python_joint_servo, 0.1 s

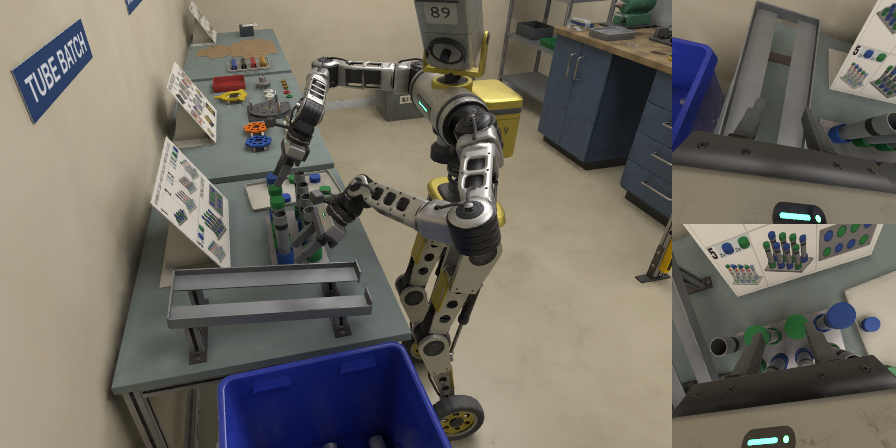R joints 93 23 -94 102 62 -81 82, 509 -40 1037, 50 1 -86, 2 -100 0, 56. L joints 66 70 -84 130 24 -66 78, 476 266 1000, 76 5 -65, 6 -100 0, 53. Torso joints 469. Base. Camera 482 1165 1665, -9 -83 -55, -99 13 -4
right.servo_j([1.620, 0.403, -1.647, 1.788, 1.081, -1.409, 1.426])
right.gripper.move(0.056)
left.servo_j([1.159, 1.222, -1.467, 2.269, 0.425, -1.148, 1.367])
left.gripper.move(0.053)
torso.move(0.469)
base.move(0.000, 0.000, 0.000)

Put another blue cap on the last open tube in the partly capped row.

right.servo_j([1.638, 0.627, -1.664, 1.939, 1.096, -1.363, 1.335])
left.servo_j([1.160, 1.221, -1.466, 2.270, 0.427, -1.151, 1.366])
